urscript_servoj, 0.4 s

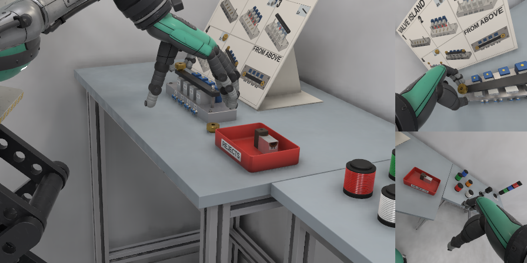R joints 85 73 -65 142 -115 80 -121, 410 -170 187, 0 0 -100, 99 17 0, 96, tips 15 -12 123, 21 106 124, 4 106 125, -13 107 122, -28 104 102. L joints 113 107 -115 137 43 -76 81, 383 423 81, 1 -1 -100, -73 -69 0, 34, tips 15 -22 124, 24 -72 125, 7 -71 125, -10 -40 66, -22 -40 59. Torso joints 219. Camera 410 -1021 466, 1 93 -36, 100 -1 2
servoj([1.4858, 1.2769, -1.1398, 2.4805, -2.0058, 1.4026, -2.1154]) # right
rq_move(0) # right
set_thumb([0.015, -0.012, 0.123]) # right
set_index([0.021, 0.106, 0.124]) # right
set_middle([0.004, 0.106, 0.125]) # right
set_ring([-0.013, 0.107, 0.122]) # right
set_little([-0.028, 0.104, 0.102]) # right
servoj([1.9786, 1.8642, -2.0082, 2.3826, 0.7463, -1.3332, 1.4086]) # left
rq_move(163) # left
set_thumb([0.015, -0.022, 0.124]) # left
set_index([0.024, -0.072, 0.125]) # left
set_middle([0.007, -0.071, 0.125]) # left
set_ring([-0.010, -0.040, 0.066]) # left
set_little([-0.022, -0.040, 0.059]) # left
set_torso([0.219])

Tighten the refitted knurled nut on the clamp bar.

servoj([1.4855, 1.2777, -1.1400, 2.4811, -2.0050, 1.4021, -2.1151]) # right
servoj([1.9555, 1.5136, -1.9972, 2.2247, 0.9524, -1.8047, 2.2207]) # left
set_index([0.024, -0.072, 0.126]) # left
